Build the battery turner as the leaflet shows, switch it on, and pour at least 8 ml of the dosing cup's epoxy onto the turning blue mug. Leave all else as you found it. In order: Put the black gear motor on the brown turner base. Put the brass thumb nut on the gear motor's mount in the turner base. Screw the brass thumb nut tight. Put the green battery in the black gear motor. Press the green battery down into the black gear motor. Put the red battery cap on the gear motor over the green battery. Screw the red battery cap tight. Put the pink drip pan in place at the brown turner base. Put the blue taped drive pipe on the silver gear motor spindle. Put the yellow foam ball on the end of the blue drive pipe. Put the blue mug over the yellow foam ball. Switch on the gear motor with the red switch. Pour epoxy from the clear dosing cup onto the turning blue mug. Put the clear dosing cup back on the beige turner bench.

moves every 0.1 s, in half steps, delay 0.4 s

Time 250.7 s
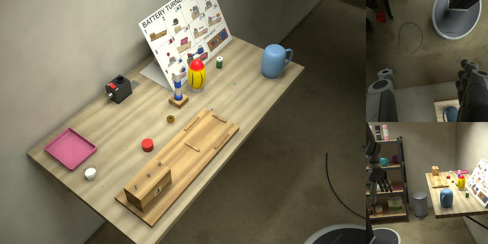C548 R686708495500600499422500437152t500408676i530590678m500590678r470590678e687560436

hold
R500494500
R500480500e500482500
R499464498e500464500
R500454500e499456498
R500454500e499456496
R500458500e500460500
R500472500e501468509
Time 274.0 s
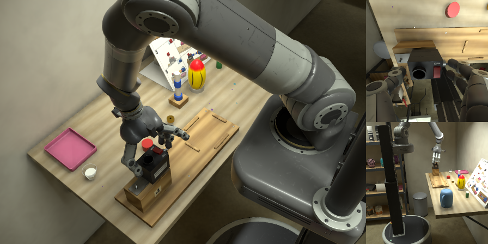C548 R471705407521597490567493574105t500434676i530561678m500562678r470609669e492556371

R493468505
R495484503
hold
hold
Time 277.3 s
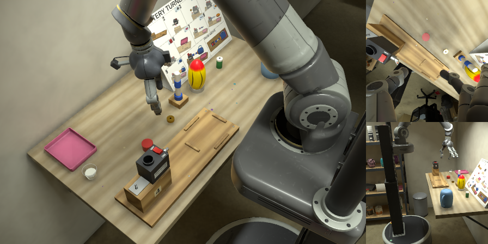C548 R476688452513599499498502600076t500442676i530624657m500541678r470624657e503546399

R507564531499466508500t500503500m500499500
R507564531500466507500t500505499i500498502m500489497r500498501
R505562531499466506500t500503500i500501500m500499500r500500499
R503564529497466507500t500505500m500502500r500501499
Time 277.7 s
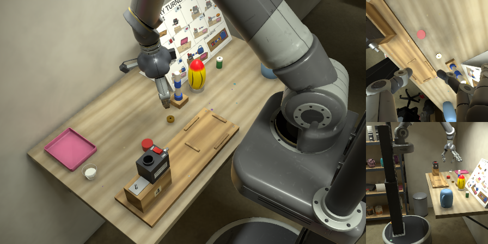C548 R478698462510599500472503596057t500454676i530624657m500534678r470624657e501551410

R506564533499466508500t500504500
R507564531500466507500
R508564529499468506500t500502500
R503558522499474506500
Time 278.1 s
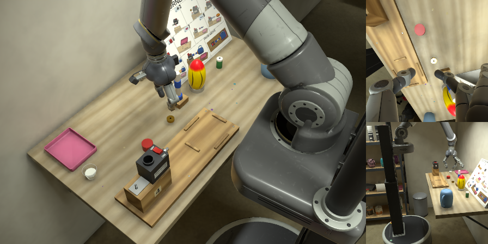C548 R479712469506600501447503585044t500460675i530624658m500528677r470622658e500559424

R503548518499480506500
R505534511500488503500
R502520503501494502500
R499510498501498502500
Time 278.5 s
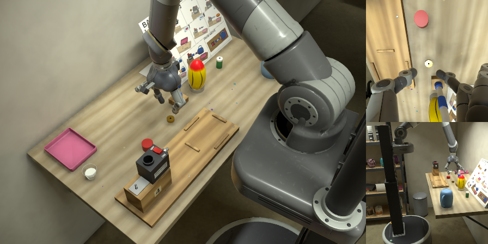C548 R481726476502600500427501568046t500464676i530624658m500533678r470625657e501569439

R502504499
hold
hold
hold
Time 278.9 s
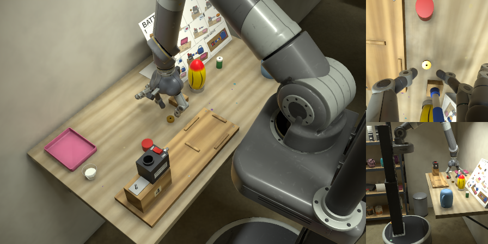C548 R481735479500600499420500560045t500465676i530624658m500533678r470625657e503576445

R499504498
R502510499
R503522498
R503532498
